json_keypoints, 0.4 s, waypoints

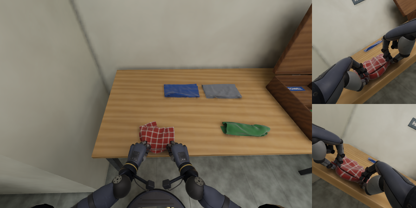R 369 -68 27, 46 27 -85, 87 8 50, 0, tips 15 40 123, 23 55 125, 6 55 124, -10 43 56, -22 42 51. L 368 44 28, 44 -26 -86, -86 15 -49, 0, tips 16 -39 123, 24 -55 125, 6 -54 124, -11 -43 56, -22 -42 51. Base. Head 0 50. Camera 127 0 680, 64 0 -77, 0 -100 0
{"right": {"points": [313.7, -100.3, 128.1, 360.3, -69.0, 21.6, 377.6, -67.4, 31.5], "thumb": [15.3, 40.1, 123.0], "index": [22.9, 54.9, 124.7], "middle": [6.0, 55.0, 124.4], "ring": [-10.4, 43.0, 56.2], "little": [-22.4, 42.0, 50.5]}, "left": {"points": [314.6, 75.9, 130.7, 359.2, 46.0, 22.9, 376.4, 42.9, 32.8], "thumb": [16.2, -39.4, 123.2], "index": [23.9, -54.8, 125.1], "middle": [5.7, -54.0, 124.1], "ring": [-10.5, -42.9, 55.8], "little": [-22.3, -41.8, 50.6]}, "base": [0.0, 0.0, 0.000], "head": [0.000, 0.872]}

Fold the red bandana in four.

{"right": {"points": [343.4, -101.3, 153.2, 390.1, -70.0, 46.7, 407.4, -68.5, 56.6], "thumb": [16.6, 50.0, 119.8], "index": [21.9, 49.7, 122.7], "middle": [5.4, 51.2, 122.8], "ring": [-10.6, 42.7, 56.4], "little": [-21.9, 42.0, 50.9]}, "left": {"points": [344.2, 76.3, 156.2, 388.9, 46.4, 48.4, 406.1, 43.3, 58.3], "thumb": [16.8, -50.4, 119.2], "index": [22.3, -48.9, 122.7], "middle": [5.5, -49.9, 122.2], "ring": [-10.7, -43.1, 55.6], "little": [-21.3, -41.0, 51.2]}, "base": [-0.9, 0.0, 0.000], "head": [0.000, 0.875]}
